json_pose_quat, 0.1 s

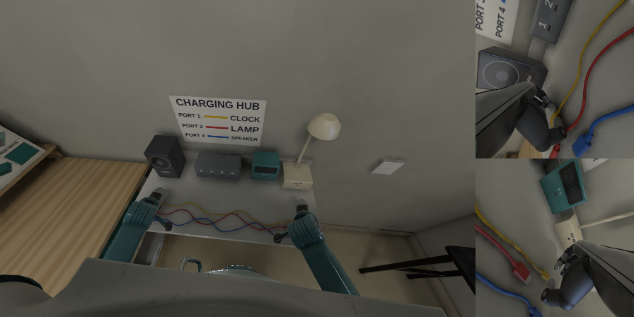R 350 -219 23, 1 -44 -90, 100 2 0, 12, tips 18 28 106, 18 66 108, 6 43 74. L 348 373 -1, 0 44 -90, -100 -1 0, 5, tips 18 -32 106, 19 -60 108, 6 -45 63. Base. Camera 115 8 632, 63 7 -77, 11 -99 0
{"right": {"position": [0.350, -0.219, 0.023], "rotation": [0.161, 0.683, 0.695, -0.158], "gripper": 0.012, "thumb": [0.018, 0.028, 0.106], "index": [0.018, 0.066, 0.108], "middle": [0.006, 0.043, 0.074]}, "left": {"position": [0.348, 0.373, -0.001], "rotation": [0.160, -0.693, 0.685, 0.160], "gripper": 0.005, "thumb": [0.018, -0.032, 0.106], "index": [0.019, -0.060, 0.108], "middle": [0.006, -0.045, 0.063]}, "base": [0.000, 0.000, 0.000]}

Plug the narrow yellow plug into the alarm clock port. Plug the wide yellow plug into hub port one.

{"right": {"position": [0.351, -0.218, 0.018], "rotation": [0.166, 0.658, 0.718, -0.152], "index": [0.018, 0.065, 0.107], "middle": [0.006, 0.043, 0.075]}, "left": {"position": [0.347, 0.373, -0.003], "rotation": [0.158, -0.692, 0.685, 0.161], "gripper": 0.000, "thumb": [0.020, -0.047, 0.099], "index": [0.021, -0.046, 0.100]}}
